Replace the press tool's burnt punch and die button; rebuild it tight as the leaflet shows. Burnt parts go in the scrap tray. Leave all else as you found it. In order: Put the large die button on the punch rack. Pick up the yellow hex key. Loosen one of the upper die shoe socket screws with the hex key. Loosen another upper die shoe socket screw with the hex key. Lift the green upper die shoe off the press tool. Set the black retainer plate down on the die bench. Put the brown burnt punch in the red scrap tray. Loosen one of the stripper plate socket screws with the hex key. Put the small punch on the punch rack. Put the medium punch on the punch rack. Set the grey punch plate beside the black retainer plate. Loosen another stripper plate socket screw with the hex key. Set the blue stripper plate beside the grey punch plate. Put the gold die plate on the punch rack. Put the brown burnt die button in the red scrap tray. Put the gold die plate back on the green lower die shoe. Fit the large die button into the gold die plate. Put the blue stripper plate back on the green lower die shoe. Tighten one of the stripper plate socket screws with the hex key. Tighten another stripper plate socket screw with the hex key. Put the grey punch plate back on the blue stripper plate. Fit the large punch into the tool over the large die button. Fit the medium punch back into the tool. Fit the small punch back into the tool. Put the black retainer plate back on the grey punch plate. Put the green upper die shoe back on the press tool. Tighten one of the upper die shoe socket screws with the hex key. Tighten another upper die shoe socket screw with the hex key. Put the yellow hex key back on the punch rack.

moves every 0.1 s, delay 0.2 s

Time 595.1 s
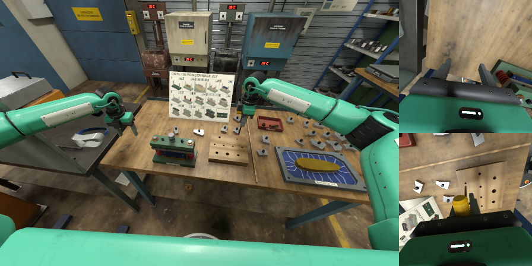C546 R557616376501600500485500401019e623565310 L408627367500600500600500503068e357561290 E503546

R471474489500474500500
R459472485501465500500
R453479482500460500500
R452483482500458500500
R452484482500458501500
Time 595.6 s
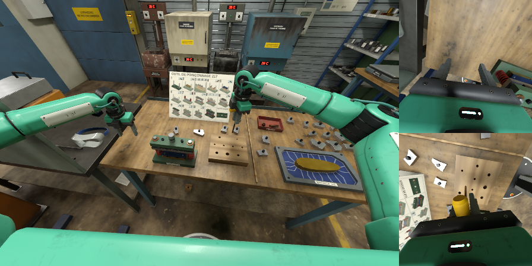C546 R544607372501600501525501403019e619562314 L408627367500600500600500503068e357561290 E503546

R453484482500458501500
R453484482500458500500
R452484482500458500500
R452484482500458500500
R453484482500458501500
